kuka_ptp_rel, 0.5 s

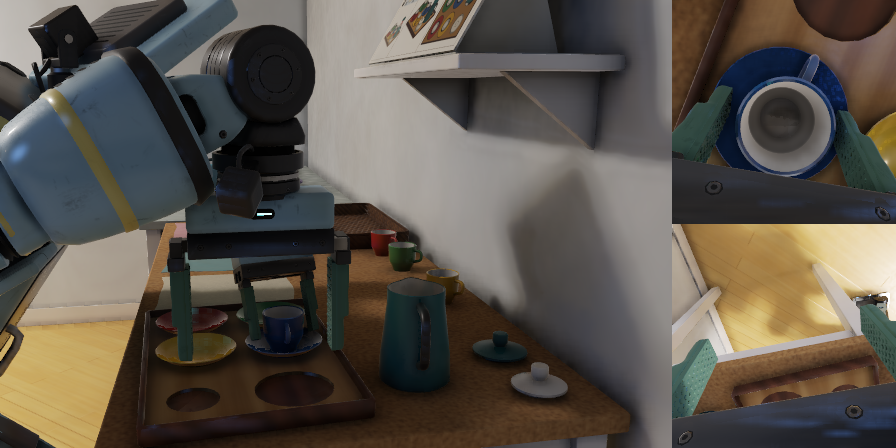R joints 154 88 -93 104 -82 115 -73, 392 -531 181, 0 0 -100, -100 0 0, 110. L joints 117 3 -82 97 76 -74 17, 453 -151 48, 10 -41 -91, -97 -24 0, 76. Torso joints 281. Base. Camera 352 -1037 378, 19 96 -20, 98 -20 0

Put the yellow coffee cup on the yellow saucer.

R: PTP_REL {A1 0.02, A2 0.01, A3 0.02, A4 0.05, A5 0.02, A6 0.03, A7 0.05}
L: PTP_REL {A1 0.91, A2 0.83, A3 1.08, A4 1.29, A5 1.05, A6 -1.09, A7 0.36}
L: GRIP(86.0)
